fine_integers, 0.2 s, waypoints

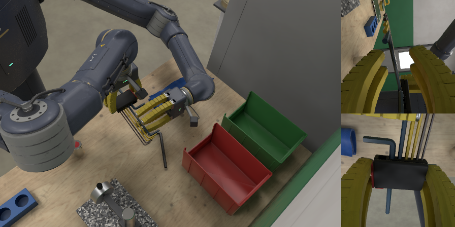R 425 9 1073, 0 0 -100, -51 -86 0, 72. L 509 -45 1075, -52 -85 0, 0 0 100, 35. Camera 729 -486 1929, -15 51 -85, 93 37 6
42452,882,107264,30294,-8295,51,7164,50878,-4532,107461,15247,-4320,-4306,3513

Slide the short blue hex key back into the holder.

42418,956,107351,30298,-8283,101,6194,52161,-5620,107361,15280,-4312,-4281,3406
